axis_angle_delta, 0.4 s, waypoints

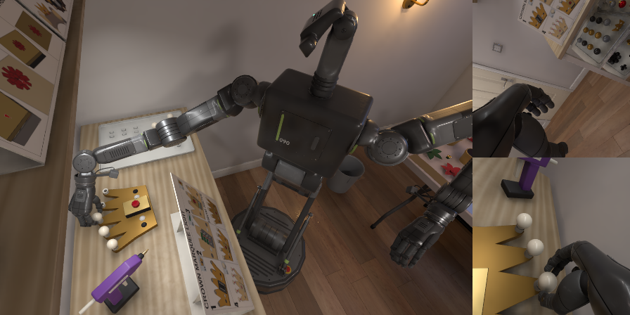R 533 -534 59, 0 0 -100, 91 42 1, 31, tips 15 23 125, 24 68 126, 6 69 125, -10 40 66, -21 39 60. L 113 434 162, 36 27 -89, -77 63 -11, 60, tips 15 -9 124, 21 -84 125, 4 -84 125, -12 -85 122, -27 -84 111. Base. Camera 632 90 896, -58 -31 -75, -53 85 5

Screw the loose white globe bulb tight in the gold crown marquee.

right position: 0.0 -0.1 -0.1; rotation: -0.01 0.07 -1.00 4.0; gripper: 1.4; thumb: 0.1 1.1 -0.2; index: -0.1 -0.6 -0.2; middle: 0.0 -0.6 -0.1; ring: 0.0 0.0 -0.2; little: 0.0 0.1 -0.2
left position: 0.0 0.0 0.0; rotation: -0.84 0.54 -0.06 0.1; thumb: 0.0 0.0 0.0; index: 0.0 0.0 0.0; middle: 0.0 0.0 0.0; ring: 0.0 -0.1 0.0; little: -0.1 -0.3 -0.2
base: 0.0 0.0 0.0
